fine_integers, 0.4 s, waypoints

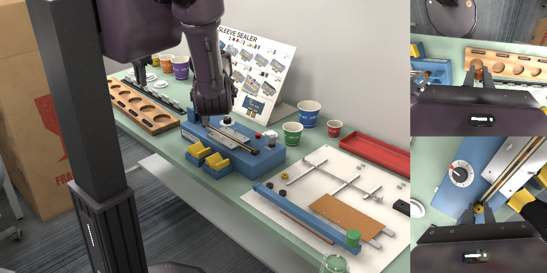R 341 72 81, 0 0 -100, -77 -64 0, 21. L 248 295 190, 0 0 -100, 5 100 0, 17. Base. Camera -479 -870 779, 56 65 -52, 73 -68 -6
34113,7164,8126,28464,-13277,86,2060,24822,29490,19032,-851,-31368,69,1667,0,0,0

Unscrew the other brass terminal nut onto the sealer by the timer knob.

34167,7128,8063,28432,-13292,75,3598,24829,29496,19040,-850,-31369,77,2,4,4,2
